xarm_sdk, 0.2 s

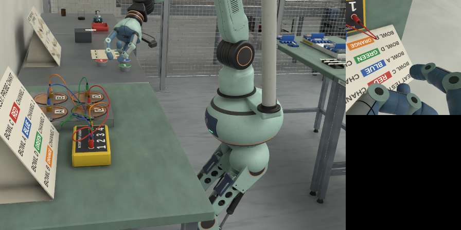R 492 290 328, 43 66 -61, 26 56 79, 26, tips 0 28 103, 15 9 147, -15 9 146. Base. Camera 641 1574 689, -24 -89 -39, -97 24 5
arm.set_servo_cartesian([492.0, 290.1, 328.1, 128.0, 4.1, 150.0])
arm.set_gripper_position(154)
arm.move_thumb(0.0, 27.9, 102.6)
arm.move_index(14.7, 9.0, 146.8)
arm.move_middle(-15.2, 8.9, 146.5)
base.move(0.0, 0.0, 0.0)

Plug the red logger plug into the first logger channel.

arm.set_servo_cartesian([475.1, 282.3, 331.2, 128.1, 4.0, 150.2])
arm.set_gripper_position(155)
arm.move_thumb(0.0, 27.8, 101.9)
arm.move_index(14.6, 8.9, 146.8)
arm.move_middle(-15.2, 8.7, 146.5)
base.move(-0.1, 0.2, 0.0)
